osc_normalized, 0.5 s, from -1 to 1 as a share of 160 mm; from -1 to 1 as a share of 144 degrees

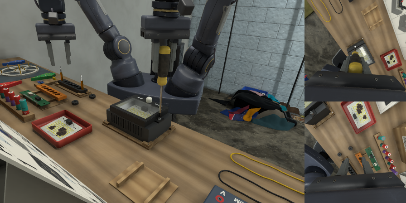R 425 -227 971, 0 0 -100, 72 -69 0, 39. L 481 151 1017, -1 0 -100, 58 -82 0, 29. Base. Camera 978 285 1163, -86 -27 -43, -32 94 5

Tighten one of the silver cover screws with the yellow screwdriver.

[0.000, 0.000, 0.000, 0.000, 0.000, 0.000, 0.29, 0.008, 0.009, -0.003, 0.001, 0.000, 0.419, 1.00, 0.000, 0.000, 0.000]
